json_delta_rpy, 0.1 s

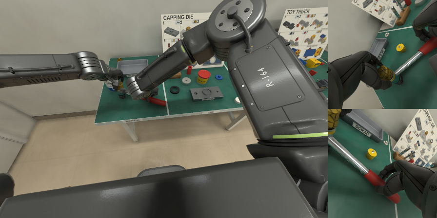R 496 18 36, 0 0 -100, 92 -40 0, 19, tips 13 22 104, 20 53 105, 6 54 105, -9 36 47, -18 35 43. L 547 158 100, 7 14 -99, -91 41 -1, 27, tips 12 -12 104, 13 -67 105, 5 -37 62, -9 -34 54, -18 -33 48. Base. Camera 123 -8 491, 54 -7 -84, -13 -99 0

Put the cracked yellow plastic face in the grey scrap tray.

{"right": {"grip": 0.05}, "left": {"position": {"x": -0.3, "y": 0.4, "z": -0.1}, "rotation": {"roll": 0.8, "pitch": 1.6, "yaw": -9.9}, "little": {"little_x": -0.6, "little_y": 0.0, "little_z": 1.1}}}
